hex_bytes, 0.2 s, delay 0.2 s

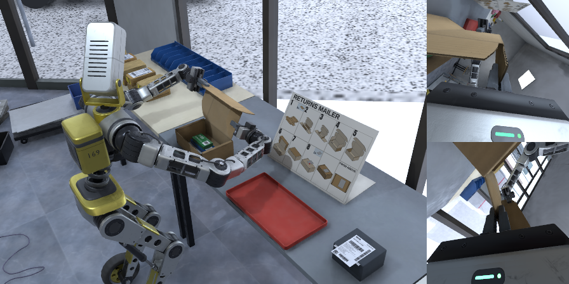R 20 1007 1600, -54 0 84, -74 -48 -48, 6. L -98 913 1788, 54 -1 -84, 32 -92 21, 2. Base. Camera 1948, -4 57 82, 100 7 0

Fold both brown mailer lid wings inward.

800800800800800800F65806805803800800800B97800800800
